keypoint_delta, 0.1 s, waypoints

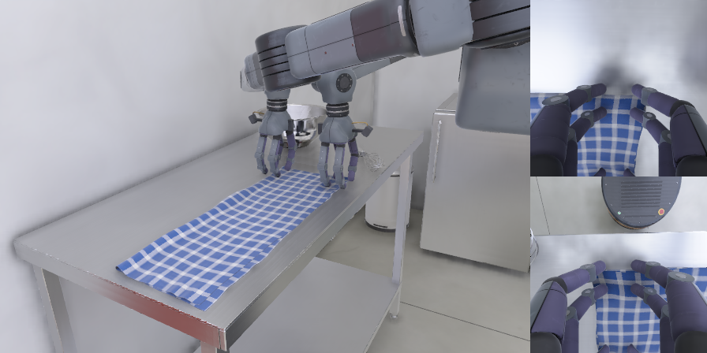R 189 432 1102, 4 100 -3, -53 0 -85, 39, tips 22 -29 176, 22 29 176, -22 30 176, -22 -29 175. L 16 433 1215, -4 100 3, 53 0 85, 39, tips 22 29 176, 22 -29 175, -22 -29 176, -22 29 176. Camera 453, -1 35 93, 100 4 0

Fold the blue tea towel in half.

R500504500497500496502500504t500500500i500500500m500500499r500500500 L500504500502500504498500496t500500500i500500500m500500500r500501501
